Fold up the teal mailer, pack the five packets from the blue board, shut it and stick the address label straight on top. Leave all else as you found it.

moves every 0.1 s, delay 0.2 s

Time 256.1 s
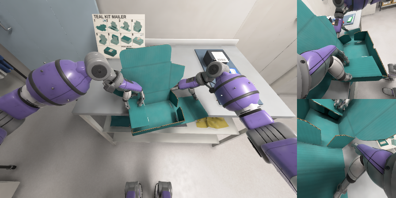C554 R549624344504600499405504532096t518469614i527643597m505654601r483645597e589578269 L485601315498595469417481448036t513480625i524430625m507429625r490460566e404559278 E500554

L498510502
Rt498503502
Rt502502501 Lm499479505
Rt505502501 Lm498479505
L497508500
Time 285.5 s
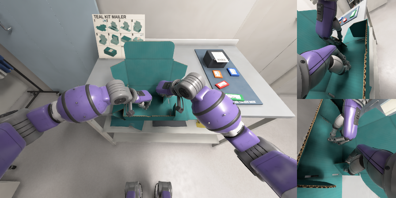C554 R523611336524592532414504551000t514541623i521553625m505553624r487553621e583588261 L495621324498600505419501442000t515453622i523453624m506453624r490457556e409570275 E500554

R500507496507500500500
R501508494509500500500
R501508495508500500500
R501507497505500500500
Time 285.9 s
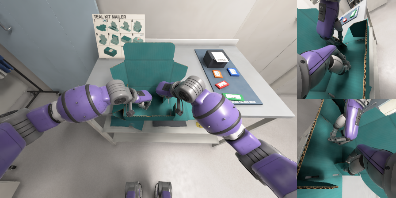C554 R522612335523588541414499552000t515541623i521553625m505553624r487553621e584589256 L495621324498600505419501442000t515453622i523453624m506453624r490457556e409570275 E500554

hold
hold
hold
L498493501
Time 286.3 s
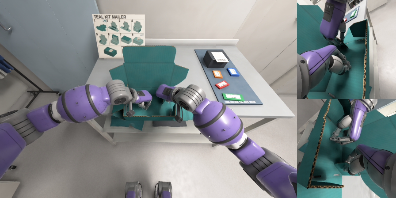C554 R522613334523586545414496551000t515541623i521553625m505553624r487553621e585590253 L495621324498600505419501442000t515453622i523453624m506453624r490457556e409570275 E500554

L498479500
L500467501500501500500
R501504499 L500465499
L497462496
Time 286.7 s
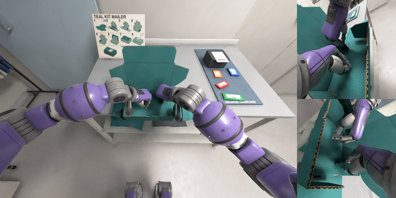C554 R522613334523586545414496551000t515541623i521553625m505553624r487552621e585590253 L495615323497600504419500442000t515453622i523452625m506453624r490457556e408567276 E500554

L493460490500501500500
L489463483500503499500
L486471476500506498500
Rt508536479r501494497 L484484468500510495500
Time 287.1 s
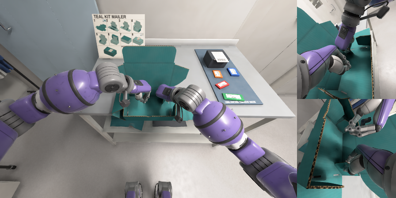C554 R522613334523586545414496551000t515541623i521553625m505553624r487553621e585590253 L493599320497600505418501443000t515453622i523452625m506453624r490457556e404561277 E500554

L484498463500515492500
L484506461500517491500e467487464
L485509464500516492500
L491526474500512494500
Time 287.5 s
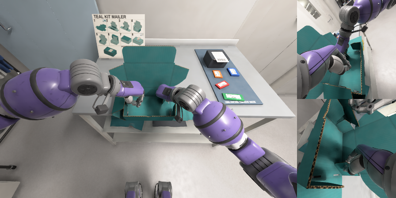C554 R522613334523586545414496551000t515541623i521553625m505553624r487553621e585590253 L486594304508600505408510461000t515453622i523452625m506453624r490457556e391555265 E500554

L497541485501508495500
L500537496500505497500
L500521505
L500508509500501499500
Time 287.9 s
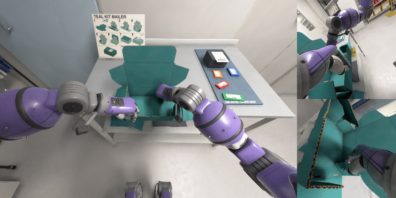C554 R522612334523586545414496551000t515541623i521553625m505553624r487552620e585590253 L484605297516599505405516473000t515453622i523452625m506453624r490457556e387557256 E500554

L500503510
L500501509
L500500507
L500500505
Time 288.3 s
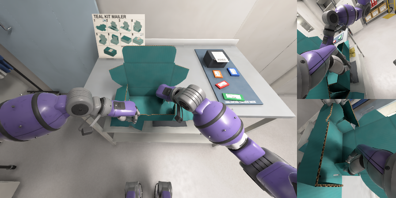C554 R522613334523586545414496551000t515541623i521553625m505553624r487552620e585590253 L484608300517598504405518475000t515453622i523452625m506453624r490457556e388558258 E500554

L500500504
hold
hold
hold
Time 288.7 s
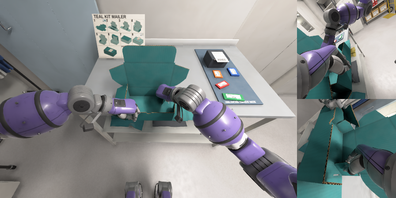C554 R522612334523586545414496551000t515541623i521553625m505553624r487552620e585590253 L484608302517598504405518475000t515453622i523452625m506453624r490457556e389558258 E500554

Rt509536479i499478488r501495498
L500500498
L500500494
L500501489
L500501486
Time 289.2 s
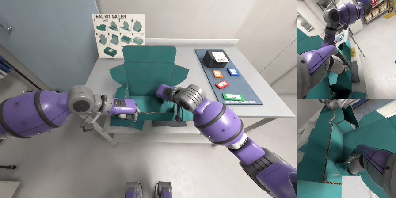C554 R522612334523586545414496551000t515541623i520553625m505553624r488553621e585590253 L484608301517598505405518475000t515453622i523452625m506453624r490457556e388558258 E500554

L500500490
hold
hold
hold
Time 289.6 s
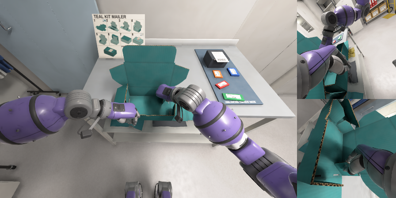C554 R522613334523586545414496551000t515541623i520553625m505553624r488553621e585590253 L484608297517598505405518475000t515453622i523452625m506453624r490457556e387557256 E500554

L481494498501500494500t505474484i496514493m499512492r500500501
L463487495503499487500t502495496i500494500m500494499r500502504
L456485496504498484500t500524503i501476502m501475503r500503507
L462488499504498486500t500533504i501474501m501471503r500501505e484474463
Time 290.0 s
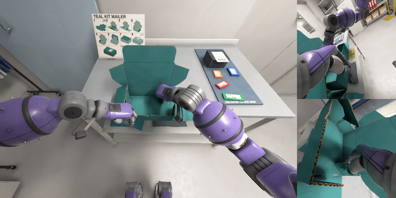C554 R522612334523586545414496551000t515541623i520553625m505553624r488552621e585590253 L476605296526596506407526475000t515452621i523449625m506451623r490457557e381550248 E500554

L466489504505498487500t499533504i500479500m500478502r500501506e490483469
L469494514506498485500t500517500i500488499m500488499r500500505e496496479
L471497527507498483500e502515488
L474499534508498483500r500500501e509534493
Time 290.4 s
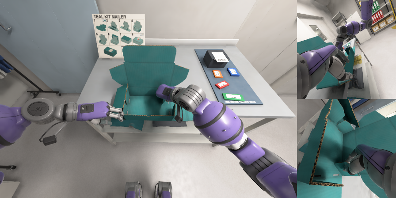C554 R522612334523586545414496551000t515542623i520553625m505553624r488553621e585590253 L462601298545588514415547475047t515485625i524423626m506423626r490460565e376542235 E500554

L475500535508498483500e514544494
L481506538508499484500e524557502
L491513539506500486500e534562514
L503514533503501490500e535551519
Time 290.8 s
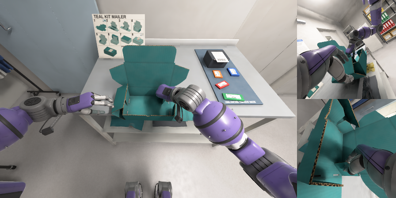C554 R522612334523586545414496551000t515542623i520553625m505553624r488552621e585590253 L453600313565572525430569481051t515486624i524420626m506420625r490460566e383560234 E500554

L513511524501502494500e530535519
L518504512
L520497504
L520494500
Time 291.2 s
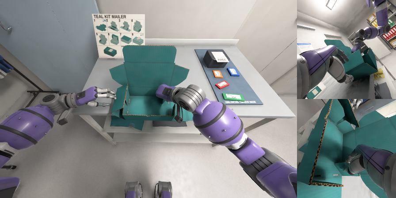C554 R522613334523586545414496551000t515542623i520553625m505553624r488552621e585590253 L457604323572564525438577484051t515486624i524420626m506420625r490460566e395576241 E500554

L521495499500500502500
L522497499499501505500
L522499500498502509500
L519500501497503512500
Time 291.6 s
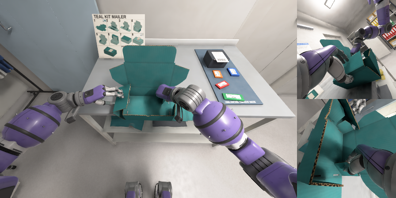C554 R522613334523586545414496551000t515542623i520553625m505553624r488552621e585590253 L467603323569568524433573484052t515487624i524420626m506420625r490460566e395577242 E500554

L516501501497503514500
L513501501497503517500
L510502501497502518500
L508502501496502518500t500498500
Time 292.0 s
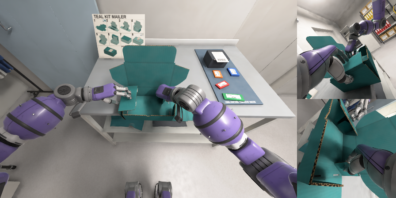C554 R522613334523586545414496551000t515542623i520553625m505553624r488552621e585590253 L472604323555581518420558484053t515488624i524420626m506420625r490460566e393571249 E500554

L507502500496503518500t500497500
L507502500497503519500e501484523
L507503500497502519500
Rt508535480i499477488 L506504500497502519500
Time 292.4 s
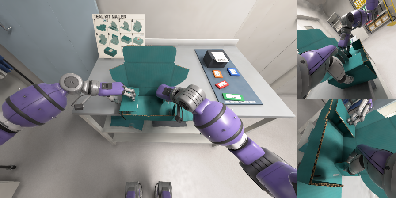C554 R522613334523586545414496551000t515542623i520553625m505553624r488552621e585590253 L475605323532594512407533485053t514488624i524420626m506420625r490460566e392564259 E500554

L506505500497503519500t501497501
L505505501498503519500
L504505501498502518500
L502504500499501512500t501498500m500499501
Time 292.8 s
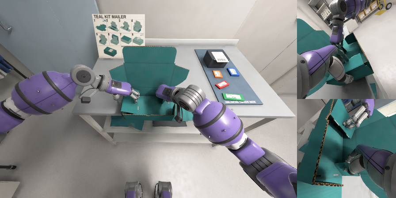C554 R522613334523586545414496551000t516541624i521553625m505553624r488552621e585590253 L476607323501600508401502489052t515487625i524420626m506420624r490460566e397561269 E500554

hold
Lm500498502
Lt500497499
Lt500499499i500503500m500500502
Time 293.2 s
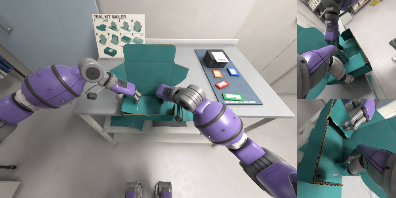C554 R522613334523586545414496551000t516541623i521553625m505553624r488552621e585590253 L476607324494600508401495489051t516487625i524420626m506421624r490460566e399560272 E500554

L499505499499501501500t500500499i500505500m500504501
L498507498499502501500i500505500
L497509497499502501500i500506500m500504501
L496510496498502501500m500504500
L496510496498503501500
